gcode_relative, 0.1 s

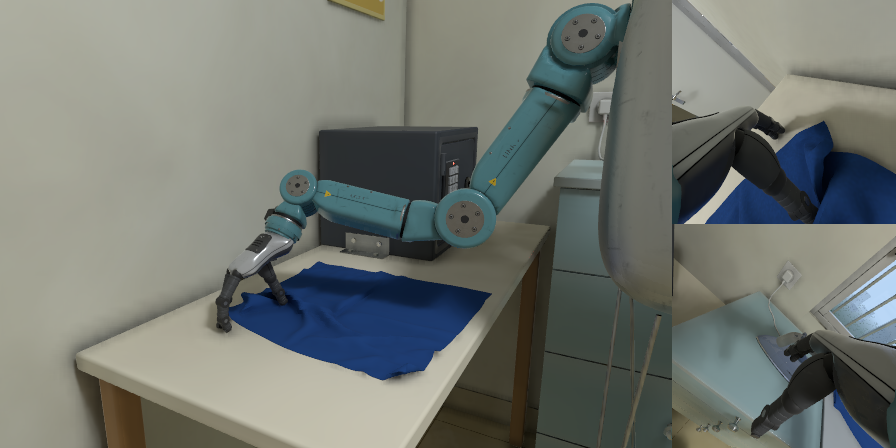R 403 76 1115, -1 0 -100, 100 0 -1, 96, tips 15 -12 123, 21 106 124, 4 106 125. L -179 690 763, -4 0 -100, 98 -21 -4, 96, tips 16 24 118, 21 -102 125, 4 -103 125. Camera -757 176 1091, 84 50 -23, 51 -86 -1

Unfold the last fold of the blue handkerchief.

T2 G91 G1 X-1.2 Y0.3 Z-0.3
T2 M100 (thumb) -0.4 -10.1 5.2
